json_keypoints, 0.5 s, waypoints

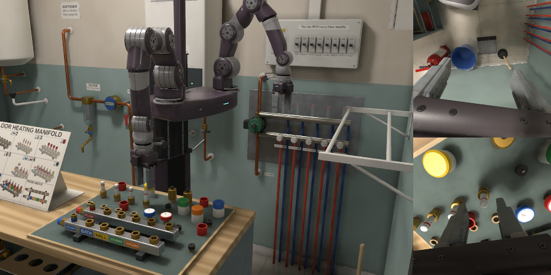R 174 -428 966, 0 0 -100, 100 3 0, 45. L 323 257 1153, 0 0 -100, 0 100 0, 94. Base. Camera 1166 -1248 1505, -62 73 -28, 76 65 0
{"right": {"points": [174.1, -427.7, 1085.6, 141.8, -428.4, 965.6, 206.8, -426.6, 965.6]}, "left": {"points": [323.6, 256.8, 1273.4, 323.4, 313.8, 1153.4, 323.3, 199.8, 1153.4]}, "base": [0.0, 0.0, 0.000]}

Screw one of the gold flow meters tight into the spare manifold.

{"right": {"points": [176.5, -429.4, 1021.3, 144.0, -429.8, 901.3, 209.0, -428.0, 901.3]}, "left": {"points": [323.4, 256.9, 1273.4, 323.2, 313.8, 1153.4, 323.2, 199.8, 1153.4]}, "base": [0.0, -0.2, 0.000]}
